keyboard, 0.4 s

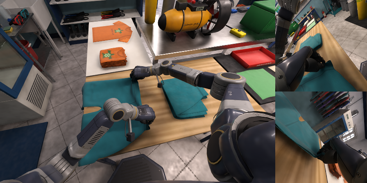R -29 574 518, -46 84 28, -89 -43 -14, 0, tips 15 41 125, 22 52 126, 4 52 126, -13 47 122, -27 49 109. L 49 564 212, 11 99 3, -95 12 -29, 0, tips 14 -41 125, 22 -52 126, 3 -50 126, -12 -46 121, -28 -49 109. Base. Camera 1441, 0 81 59, 100 1 0

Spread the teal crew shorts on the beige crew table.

R> d41 f18 w9 k1 e1 l3 L> d43 f23 w10 k1 j3
